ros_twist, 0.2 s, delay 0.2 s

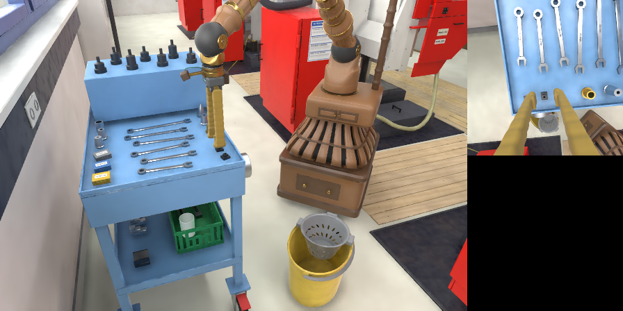R 1049 -213 858, 0 0 -100, -68 -73 0, 51. Camera 1896 301 1393, -75 -40 -53, -46 89 -2

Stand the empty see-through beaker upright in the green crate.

twist: {linear: {x: -0.106, y: 0.052, z: 0.156}, angular: {x: 0.00, y: 0.00, z: 0.00}}
gripper: {position: 0.084}
